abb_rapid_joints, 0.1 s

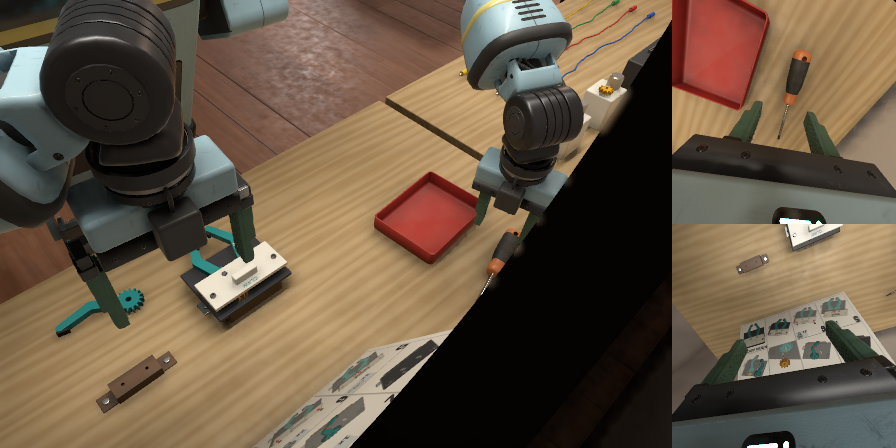R joints 125 13 -71 75 -88 112 -116, 541 -53 316, 0 0 -100, 0 100 0, 110. L joints -37 136 39 79 113 -67 -48, 568 416 109, -3 7 -100, 93 36 0, 59. Torso joints 403. Base. Camera 838 -115 688, -53 42 -74, 60 80 2
T_ROB_R: MoveAbsJ [124.7,12.5,-70.8,75.2,-87.8,112.0,-115.6], vmax, fine, tool0;
T_ROB_R: g_MoveTo 110.0;
T_ROB_L: MoveAbsJ [-37.5,135.5,38.9,78.8,113.1,-66.8,-47.6], vmax, fine, tool0;
T_ROB_L: g_MoveTo 58.9;
Set_torso [402.5];
Set_base [0.0,0.0,0.0];

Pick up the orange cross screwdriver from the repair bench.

T_ROB_R: MoveAbsJ [124.7,12.6,-70.8,75.2,-87.8,112.0,-115.6], vmax, fine, tool0;
T_ROB_L: MoveAbsJ [-42.2,137.0,39.4,75.4,113.2,-64.0,-48.9], vmax, fine, tool0;
